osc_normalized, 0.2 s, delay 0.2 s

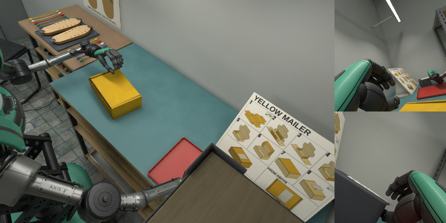R 627 -627 76, 33 -82 -47, 18 -43 88, 28, tips 15 25 124, 21 69 125, 4 69 126, -12 70 122, -28 72 109. L 508 164 158, 13 -89 -45, -39 37 -84, 23, tips 15 -28 124, 21 -65 125, 4 -66 125, -12 -66 121, -28 -68 109. Base. Camera 242 -609 826, 40 50 -76, 84 -53 10

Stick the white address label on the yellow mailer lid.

[0.000, 0.000, 0.000, 0.000, 0.000, 0.000, 0.65, 0.000, 0.000, 0.000, 0.000, -0.006, 0.000, 0.000, -0.007, -0.006, 0.000, -0.006, 0.000, -0.001, -0.006, 0.000, 0.000, 0.000, 0.000, 0.000, 0.000, 0.000, 0.53, 0.000, 0.000, 0.000, 0.000, 0.000, 0.000, 0.000, 0.000, 0.000, 0.000, 0.000, 0.000, 0.000, 0.000, 0.000, 0.000, 0.000, 0.000]
